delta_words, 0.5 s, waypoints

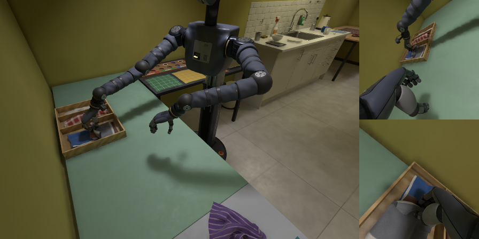R -484 682 775, 9 99 5, -83 10 -54, 0, tips 15 41 124, 22 56 126, 4 55 126, -12 72 122, -28 79 110. L -77 586 668, -7 100 -4, 96 6 -26, 56, tips 15 -12 125, 21 -82 125, 4 -83 126, -13 -83 122, -27 -85 109. Base. Camera 732, 1 61 79, 100 -2 0

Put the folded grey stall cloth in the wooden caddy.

R left 10 up 2 near 6 tipnear 2 tipleft 3 open 28t500484500i499512500m500512499r500495500l500491500 L away 1 close 1t500500500i500500500m500501500r500500500l500500500 B499500500
